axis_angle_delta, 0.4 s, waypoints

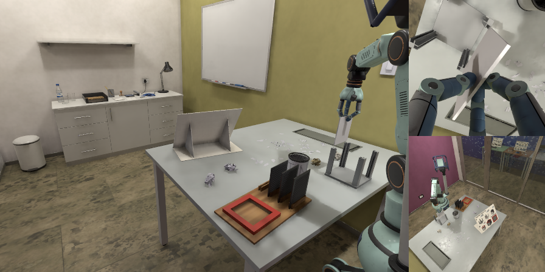R 314 -286 290, 0 0 -100, 100 -2 0, 0, tips 0 -9 146, 4 4 145, -5 4 145. Base. Camera -164 864 594, 77 -53 -36, -56 -83 1

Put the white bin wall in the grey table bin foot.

position: -0.3 -0.1 -15.0; rotation: 0.30 -0.50 0.81 0.9; gripper: 4.1; thumb: 0.0 3.0 -2.2; index: -3.3 -2.1 -3.6; middle: 3.4 -2.0 -3.4
base: 0.0 0.0 0.0
